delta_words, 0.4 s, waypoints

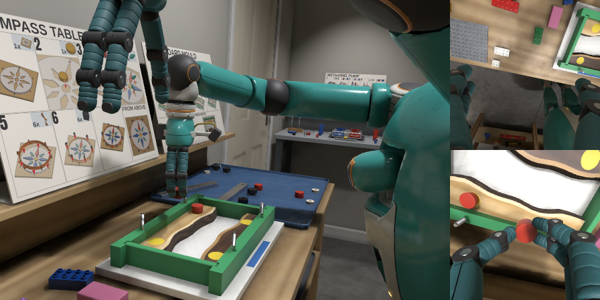R -84 226 730, 1 100 0, -1 0 -100, 18, tips 0 -18 145, 12 17 146, -12 17 147. L -93 19 393, 0 100 0, 20 0 98, 126, tips 0 75 145, 12 -74 147, -12 -74 147. Base. Camera 1218, 1 19 98, 100 -5 0

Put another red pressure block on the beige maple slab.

R left 32 down 24 near 64 cw 6 close 14t500514495i500490497m500488496 L right 0 tipaway 0 B500500500
